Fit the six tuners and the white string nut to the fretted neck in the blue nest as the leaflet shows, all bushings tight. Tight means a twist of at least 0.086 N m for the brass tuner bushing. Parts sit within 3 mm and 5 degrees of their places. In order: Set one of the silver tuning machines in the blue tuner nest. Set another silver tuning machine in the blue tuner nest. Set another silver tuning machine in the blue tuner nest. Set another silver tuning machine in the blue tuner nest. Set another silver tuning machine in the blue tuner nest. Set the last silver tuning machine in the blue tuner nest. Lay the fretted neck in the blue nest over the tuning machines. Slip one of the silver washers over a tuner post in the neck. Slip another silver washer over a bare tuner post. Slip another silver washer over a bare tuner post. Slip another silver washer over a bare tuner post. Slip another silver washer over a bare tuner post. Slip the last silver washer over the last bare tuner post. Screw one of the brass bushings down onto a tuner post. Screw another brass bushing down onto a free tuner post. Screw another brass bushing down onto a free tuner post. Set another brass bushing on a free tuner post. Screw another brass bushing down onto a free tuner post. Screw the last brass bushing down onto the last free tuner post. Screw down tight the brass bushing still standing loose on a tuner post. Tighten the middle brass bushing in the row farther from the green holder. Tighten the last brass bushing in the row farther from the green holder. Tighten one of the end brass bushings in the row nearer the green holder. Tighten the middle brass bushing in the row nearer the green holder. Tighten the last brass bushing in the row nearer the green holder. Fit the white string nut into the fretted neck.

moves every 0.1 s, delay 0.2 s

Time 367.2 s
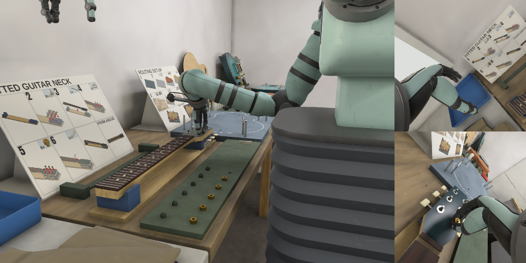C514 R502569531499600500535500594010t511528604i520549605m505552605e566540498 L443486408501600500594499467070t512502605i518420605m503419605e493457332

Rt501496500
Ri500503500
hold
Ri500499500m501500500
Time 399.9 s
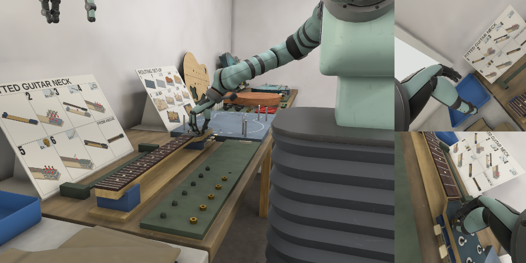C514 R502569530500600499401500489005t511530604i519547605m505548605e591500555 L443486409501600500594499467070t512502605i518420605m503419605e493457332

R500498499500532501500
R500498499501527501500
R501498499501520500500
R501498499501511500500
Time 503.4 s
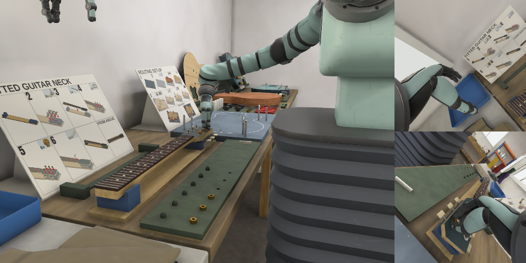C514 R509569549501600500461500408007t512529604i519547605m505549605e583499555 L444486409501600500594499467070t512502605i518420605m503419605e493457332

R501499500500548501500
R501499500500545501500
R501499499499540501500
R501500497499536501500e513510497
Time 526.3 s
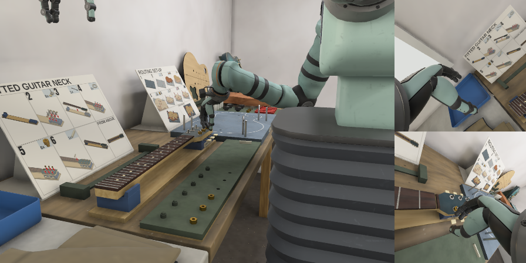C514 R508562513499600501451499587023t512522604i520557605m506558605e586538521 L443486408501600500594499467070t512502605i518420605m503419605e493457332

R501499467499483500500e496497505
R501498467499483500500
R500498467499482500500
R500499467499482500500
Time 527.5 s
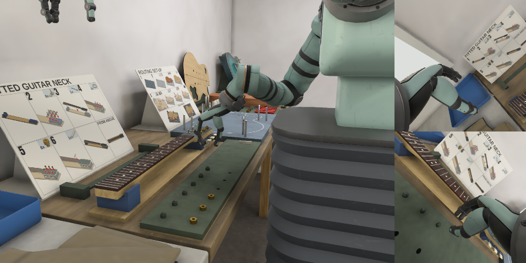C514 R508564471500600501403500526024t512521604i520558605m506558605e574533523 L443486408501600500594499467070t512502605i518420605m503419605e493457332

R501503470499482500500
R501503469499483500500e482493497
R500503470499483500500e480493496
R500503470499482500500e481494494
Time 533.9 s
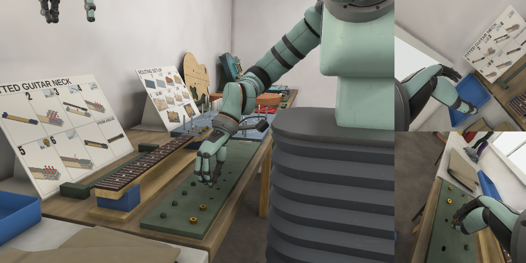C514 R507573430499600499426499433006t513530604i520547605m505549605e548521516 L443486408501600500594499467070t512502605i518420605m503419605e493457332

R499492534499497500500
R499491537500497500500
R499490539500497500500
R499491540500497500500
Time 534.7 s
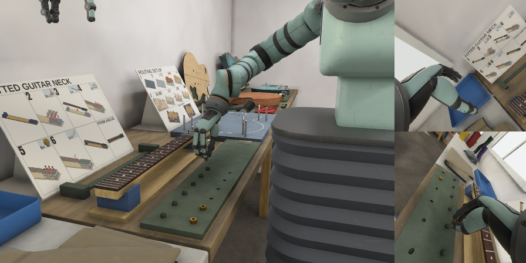C514 R505566462499600499433498426006t513530604i520547605m505549605e556503542 L443486408501600500594499467070t512502605i518420605m503419605e493457332

R498491539500497500500t499509498
R498492539500497500500
R499493539500496500500
R499493539500496500500
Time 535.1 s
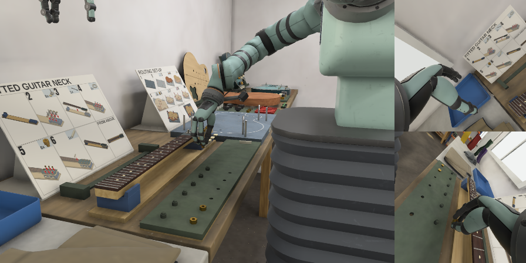C514 R504563480498600498436498423006t513529605i520547605m505549605e562490551 L443486408501600500594499467070t512502605i518420605m503419605e493457332

R498495540500497500500
R498496540500497500500
R498497540500496500500
R498498540500496500500
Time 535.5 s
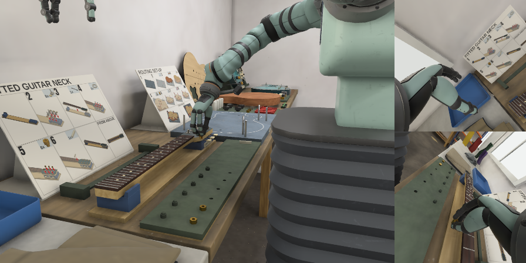C514 R502561498498600498440497420006t513529605i520547605m505549605e567480555 L443486408501600500594499467070t512502605i518420605m503419605e493457332

R498499540500496500500
R499499539500496501500t501506497i500498499
R499499539500497501500t501504498i500498499m500498500
R498499540500497500500t500500502i501498501m500499502
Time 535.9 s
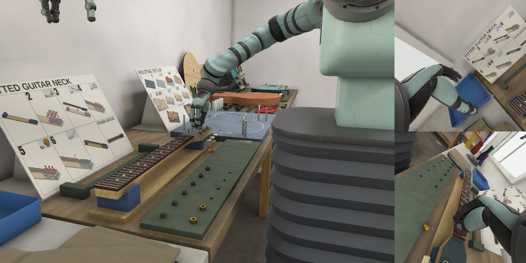C514 R501561516498600497446496416000t512537603i519545604m505545603e574482557 L443486409501600500594499467070t512502605i518420605m503419605e493457332

R498500539500496500500t500499502e500505499
R498501538500496500500i500497501m500498502e497504498
R498500537501497501500t501502499i499498499m500498499
R498499536501497501500t501508497i499496498m500496498
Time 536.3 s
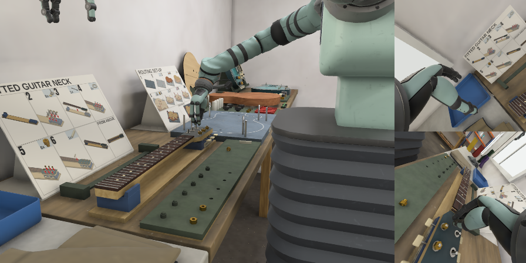C514 R500561534498600496450495413000t512535605i520544606m505544605e576485557 L443486409501600500594499467070t512502605i518420605m503419605e493457332

R499500532501497500500t501511496i499495498m500495497
R500501526501497500500e492512495
R500501519501497500500t501509497e493513494
R500501513501498500500e492510495
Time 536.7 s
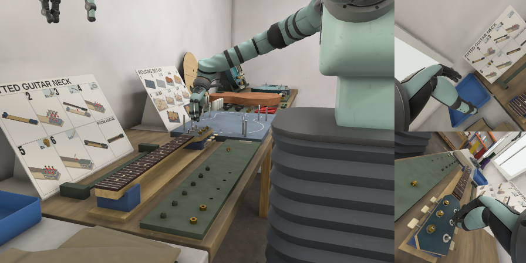C514 R499562548497600496455495411000t513538604i520542605m505542605e573489556 L443486409501600500594499467070t512502605i518420605m503419605e493457332

R500501508500498500500e494507496
R500501503e495507497
R500500501501499500500e498505498
Re499503498
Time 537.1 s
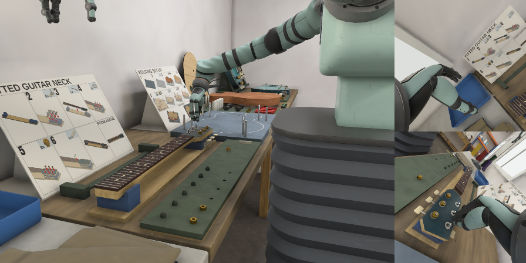C514 R498563552497600496458495410000t513538604i521542605m505542605e571492554 L443487409501600500594499467070t512502605i518420605m503419605e493458332

hold
hold
hold
hold
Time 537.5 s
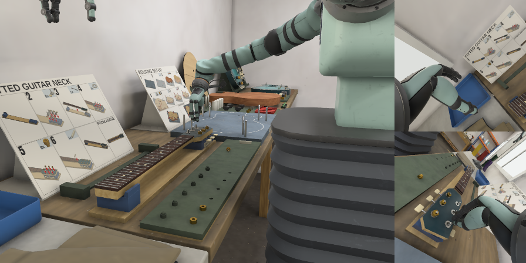C514 R498563553497600497458496409000t513538604i521542605m505542605e571493554 L443486409501600500594499467070t512502605i518420605m503419605e493457332

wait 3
R501498498
hold
hold
Rm500497499
Rt500502499i500503501m499497498
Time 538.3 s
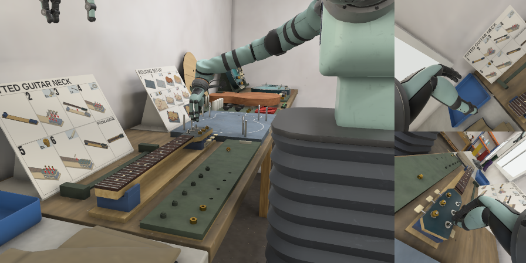C514 R498563552497600497458496409000t513538604i521542605m506543605e571493554 L443486409501600500594499467070t512502605i518420605m503419605e493457332

Rt499486503i500517503m498490486
Rt498468503i498534502m498489472
Rt498461500i494537499m500494464
Rt501469498i494530496m501501473
Rt501478496i496518496m501504485
Rt502487497i497509497m501503494
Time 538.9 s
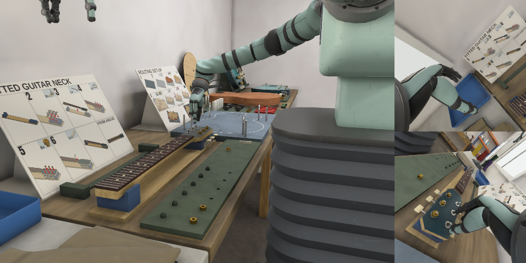C514 R498563552497600497458496409036t512506607i518577608m504532573e571493554 L443486409501600500594499467070t512502605i518420605m503419605e493457332

Rt500493498
Ri498500500
R502498498499501500500
R503498497498503500500t499503501i499498501
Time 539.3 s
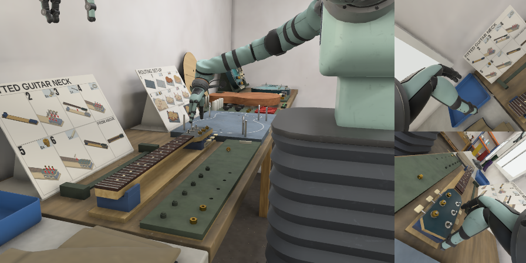C514 R498563552497600497458496409059t513490603i513588604m505536563e571493554 L443486409501600500594499467070t512502605i518420605m503419605e493457332

R506498495497506500500t500503501e510504501
R508498492495508500500t500507501e515505503
R510497489494510500500t500504501i500496501e519505504
R510497488493512500500t500506501i500494501m500500499e522507503
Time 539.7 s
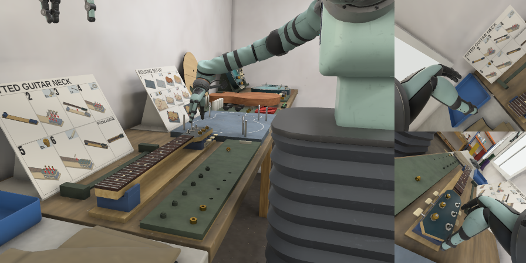C514 R500562551497600493452493413056t513492604i513586605m505536563e576494555 L443486409501600500594499467070t512502605i518420605m503419605e493457332

R510496489492513500500t500501500i500497500
R511497488491513499500t500506500i500494500
R511497487492513499500i500499500
R510498487492513498500t500503500i500496500
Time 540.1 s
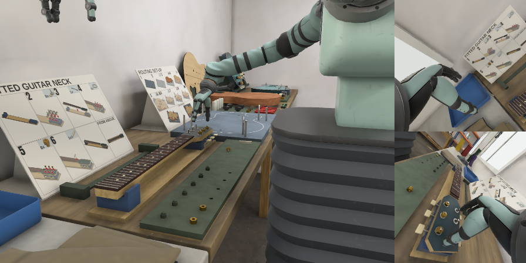C514 R504562546495598483437484424048t513498605i513581606m505536562e586495557 L443486409501600500594499467070t512502605i518420605m503419605e493457332

R510498487491512498500t500499500i500499500
R511498488491512498500t500504500i500493500e519504499
R511499488492513497500t500509500i500490500e518504499
R511500487492513497500i500490500
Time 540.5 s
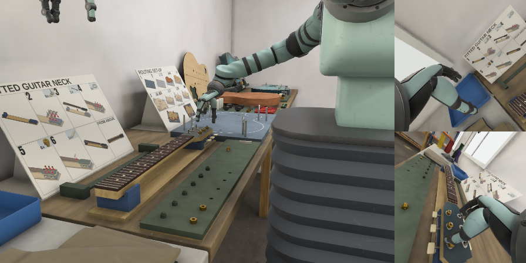C514 R509561539494595470421477443042t513501605i513576606m505536562e595495557 L443486409501600500594499467070t512502605i518420605m503419605e493457332

R511501487491512496500t500508499i500492499
R511503487491512496500t500507500i500496500
R511504486491512496500t500499500i500497500
R511505486491512495500t500503499i500492499m500500498
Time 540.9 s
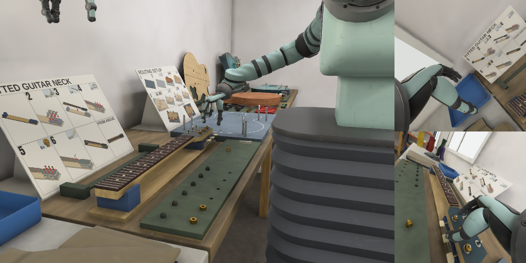C514 R513562534493592461411476460028t513511605i513566605m505536562e602495557 L443486409501600500594499467070t512502605i518420605m503419605e493457332

R512505487491512495500t500502500i500498500m500500501e513506497
R512505487491512495500t500505500i500499500m500500501e514507496
R511505487492511494500t500501500i500499500e511504497
R511504487492511494500t500505499i501493499m500500499e507500499
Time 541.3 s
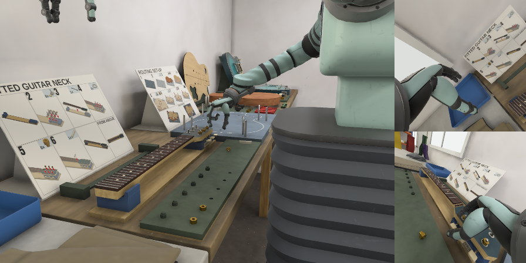C514 R517564528491586450404479481022t513514604i513561605m505536562e608496556 L443487409501600500594499467070t512502605i518420605m503419605e493458332

R511505487491511493500t500501500i500499500m500501500
R510505488491510493500t500505500i500497500m500500499
R510505488492509494500t499501500i499502500m500500501
R509506489493509494500t500502500i500497500
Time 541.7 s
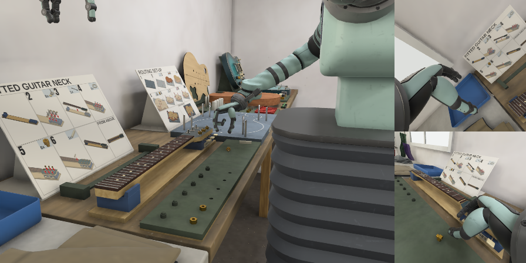C514 R522567522490580441401488500018t513517604i513558605m505537562e611495556 L443486409501600500594499467070t512502605i518420605m503419605e493458332

R507506491495507495500i500501500
R505507495496504497500t500499500
R503508497t500501500
R502508498
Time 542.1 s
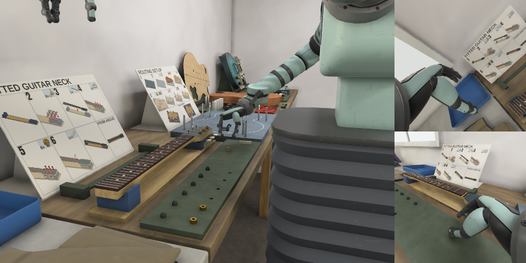C514 R525571518489574434401498514016t513519604i513558605m505536562e612496555 L443486409501600500594499467070t512502605i518420605m503419605e493458332

R501508499500500499500t500505499i500496499m500500499
R501508499t500501500i499500500m500501500
R501507500t500503500i500497500m500500499
R501506500t500499501i500502501m500500501
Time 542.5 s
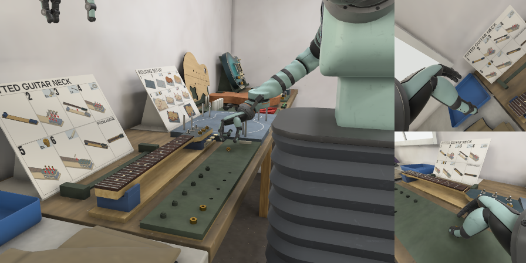C514 R525574517490574433401499514013t513521604i513557605m505536562e611500554 L443486409501600500594499467070t512502605i518420605m503419605e493458332

R501504499
R501501499i500501500
Rt500499500
hold
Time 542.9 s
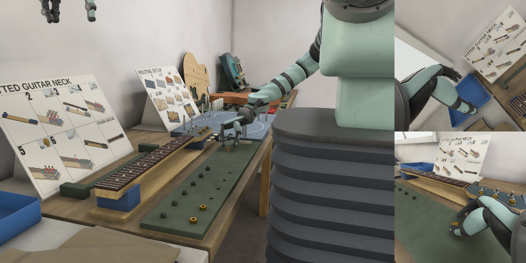C514 R525577517490574433401499514014t513521605i513559605m505536563e611502553 L443486409501600500594499467070t512502605i518420605m503419605e493458332

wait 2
R500499500t500502500
R500500500t500507499i500496499m500500498
R501501500t500502500i500499500m500500499
R501503500t500503499i500498500
R500503499t500505498i500495499m500500498
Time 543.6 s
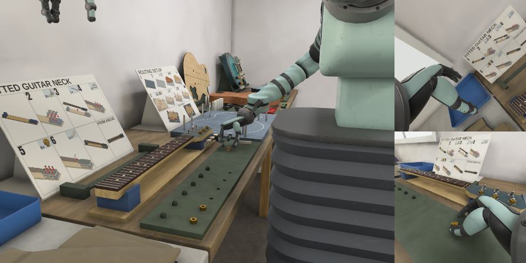C514 R525578518490574433401499514011t513523604i513557605m505536562e611502553 L443486409501600500594499467070t512502605i518420605m503419605e493458332

R500503499t500500499i500501500m500500501
R501502500t500503500i500497500m499500500
R501502500t500496501i500502501m500500502
hold
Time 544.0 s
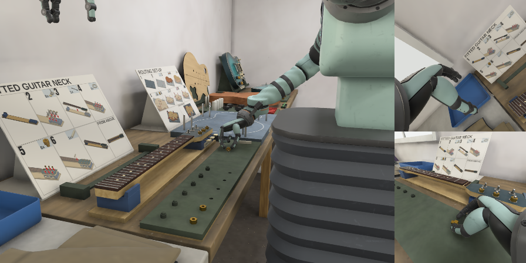C514 R525580518490574433401499514007t513526603i513555605m506536561e611504552 L443486409501600500594499467070t512502605i518420605m503419605e493458332

R501500499
hold
Rt499498501
Rt499501501i499498500
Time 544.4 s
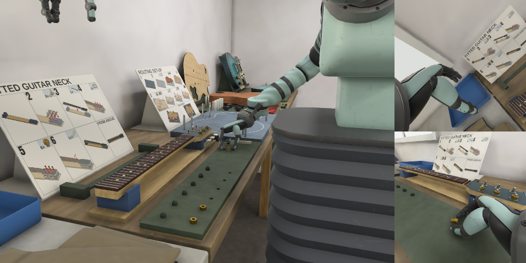C514 R525580518490574433401499514010t513524604i513556605m506536563e611505552 L443486409501600500594499467070t512502605i518420605m503419605e493458332

Rt500504500i500495500
Rt499505500
Rt499505500i500494500
Rt499505500i500494500
Rt499501499i500498499
Rt500505498i501494498m500500498
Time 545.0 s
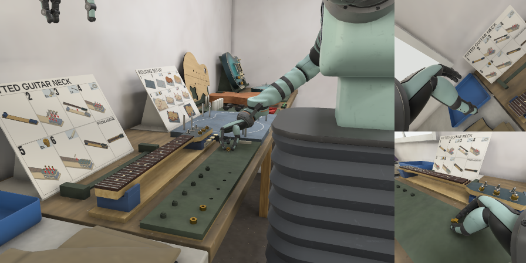C514 R525580518490574433401499514005t513527605i513552606m506536563e611505552 L443486409501600500594499467070t512502605i518420605m503419605e493458332

Rt500507497i501493497m500500497
Rt500508498i501493498
Ri501493498m500500497
R501499500m500500497
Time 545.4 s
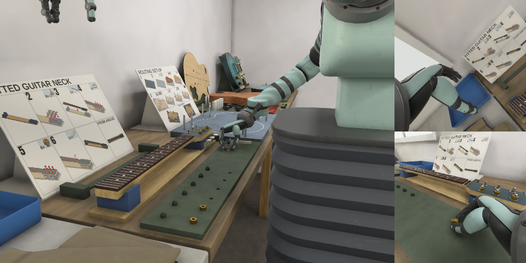C514 R525580518490574433401499514003t514528604i513551605m506537560e611505552 L443486409501600500594499467070t512502605i518420605m503419605e493458332

R501498500
R501497500
R500496499t500505498i501494498m500500497
R500495499t500503499i501496499m500500498
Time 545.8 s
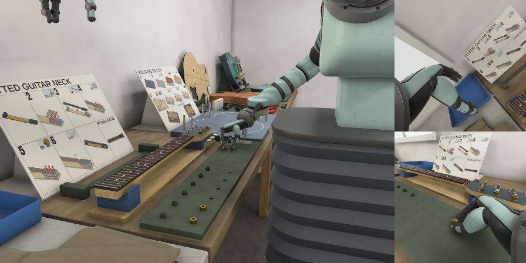C514 R525580518490574433401499514002t513528604i513550605m506537558e611504552 L443486409501600500594499467070t512502605i518420605m503419605e493458332

R501495499
R501495499m500500501
R501495499i500499500
R501495500i500499500
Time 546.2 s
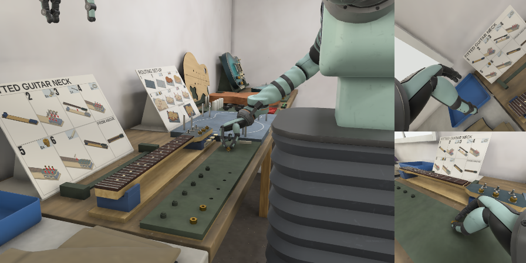C514 R525578518490574433401499514000t513530604i514547605m506537556e611503553 L443486409501600500594499467070t512502605i518420605m503419605e493458332

R501496500t500501500
R501497499t499499501i499501501m499500506
R501497499t500501501i500498501
Rt499502501i500497501
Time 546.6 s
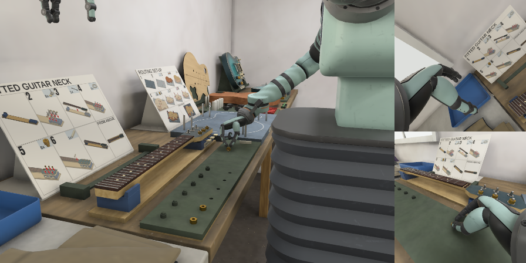C514 R525577518490574433401499514000t513531604i514547605m506536558e611502553 L443486409501600500594499467070t512502605i518420605m503419605e493458332

Rt500504500i501495499
Rt500505500
Rt500502500
Rt500502499i500496499
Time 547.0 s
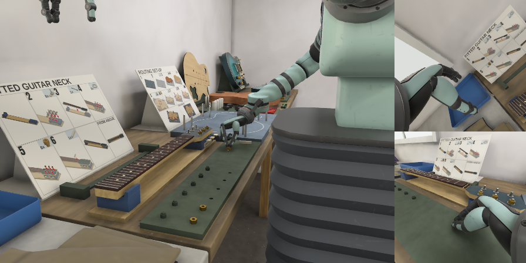C514 R525577518490574433401499514000t513533605i514544605m505537562e611502553 L443486409501600500594499467070t512502605i518420605m503419605e493458332

R501498499502500500500t500501499i500498500
R502498499504500500500t500499500i500501500
R502497498506500499500t500492500i499510500
R502495497508500499500t500499500i500503500
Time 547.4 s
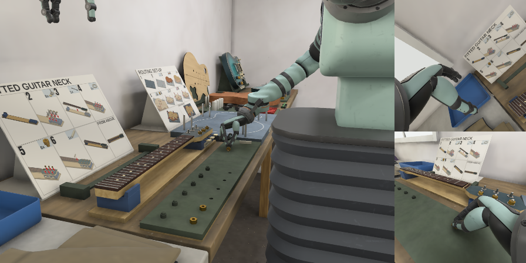C514 R526577518490576436401499514000t513533604i514544606m505537562e611500554 L443486409501600500594499467070t512502605i518420605m503419605e493458332

R503495497510500499500t500494500i499508499
R503495497510500498500t500499500i500502500
R503496499507500499500t500494500i499507500
R503497500504500499500t500490500i499511500
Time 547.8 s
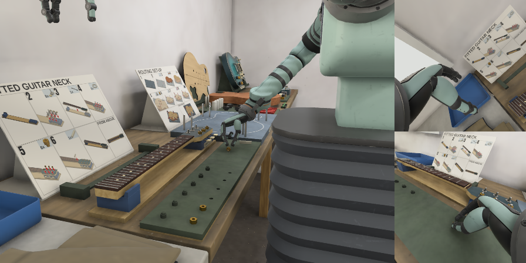C514 R526576517491584447401498514003t513528605i513550605m505537563e601488559 L443486409501600500594499467070t512502605i518420605m503419605e493458332

R503498499502500499500
hold
hold
hold
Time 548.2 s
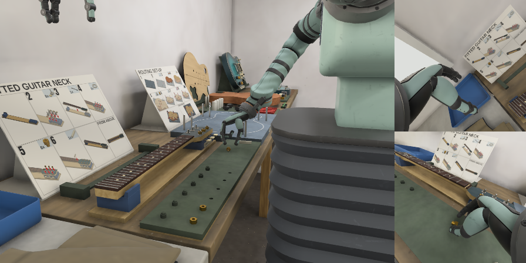C514 R527575517492586450401499514017t512519605i513560605m505537563e598484560 L443486409501600500594499467070t512502605i518420605m503419605e493458332

hold
Rt500496501i500504501
Rt500488501i500513501
Rt500479500i500522500
Rt500476498i500522498
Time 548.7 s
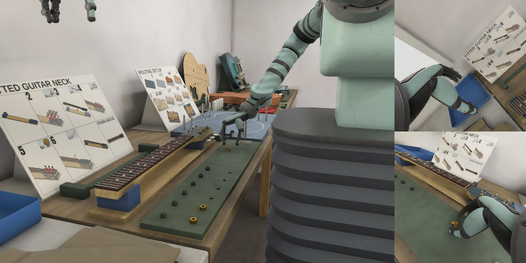C514 R527575517492586450401499514024t512515605i513565606m505537563e598484560 L443486409501600500594499467070t512502605i518420605m503419605e493458332

Rt500481497i500516497
hold
hold
hold
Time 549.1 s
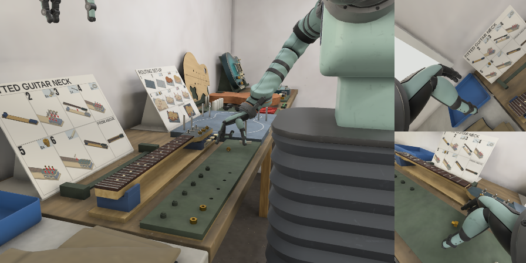C514 R527575517492586450401499514059t512491603i512588604m505537563e598484560 L443486409501600500594499467070t512502605i518420605m503419605e493458332

Rt500499500
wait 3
Rt500502501i500498501
R500499500t500508502i500493502
R499500500t500509502i500493502m500500499
R499500499t500510502i500492502m501500497
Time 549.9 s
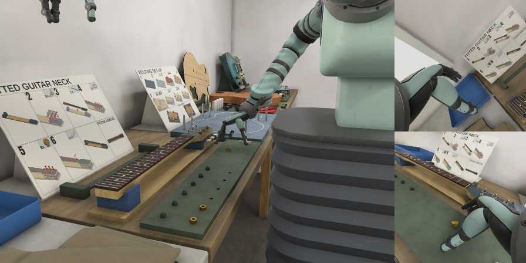C514 R527576517492586450401499514058t512491604i512587605m505537563e598484560 L443486409501600500594499467070t512502605i518420605m503419605e493458332

R498500499t500503499i500497499m501500500
R498500500t500504495i500495494m500500501
R499501500500499500500t500507489i500491487
R499501499t500510487i500491487
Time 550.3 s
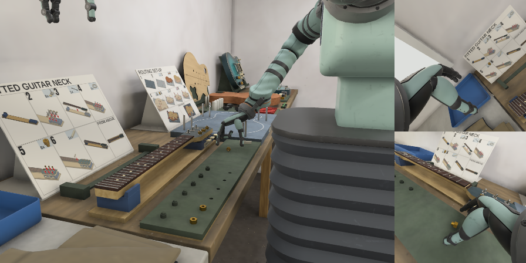C514 R526576517492586450401499514045t513500604i512578605m506537562e597485560 L443486409501600500594499467070t512502605i518420605m503419605e493458332

R499500499t501510490i501491491
R499500499t501510494i501490496
R499502499t501510498i501491499
R500503500t500503499i500497499
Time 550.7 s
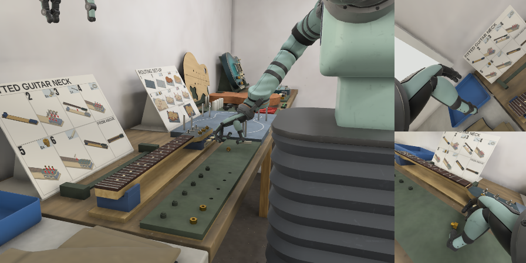C514 R525577517492586450401499513027t513512592i513566592m505537562e596486560 L443486409501600500594499467070t512502605i518420605m503419605e493458332

R501503500t500504499i500497499m500500497
R501503500t500501500i500498500m501500500
R501502500
R500501499t500501500i500500501m500500502
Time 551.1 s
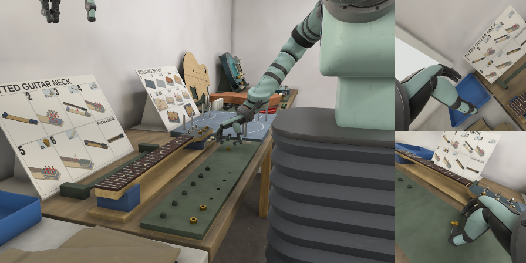C514 R525579517492586450401499513018t514518590i514560591m505537561e596488559 L443486409501600500594499467070t512502605i518420605m503419605e493458332

R500500499i500497499m499500500
Rt500501500i500499500m499500500
Ri500501500
Ri500501500
Rt501502500i500498500
